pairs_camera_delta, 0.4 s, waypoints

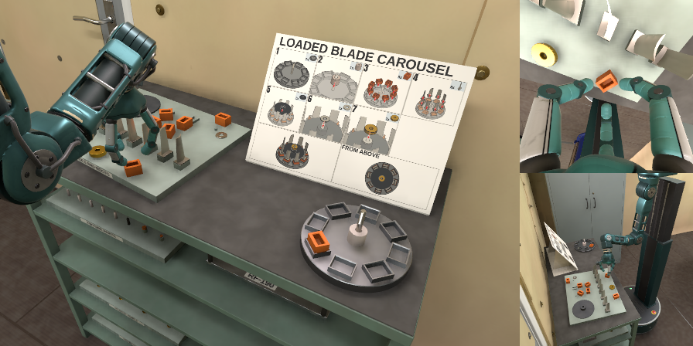R -274 -47 797, -4 80 60, 77 40 -49, 46, tips 0 -31 152, 27 16 153, -27 16 152. Base. Camera 523, 4 -80 -59

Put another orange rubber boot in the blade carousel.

position x=+0 y=+26 z=+21 rotation rx=+0.3 ry=-4.2 rz=-3.1 grip=-1 thumb thumb_x=+0 thumb_y=+0 thumb_z=+0 index index_x=+0 index_y=+0 index_z=+0 middle middle_x=+0 middle_y=+1 middle_z=+0 | base forward=+0 left=+0 turn_left=+0.0
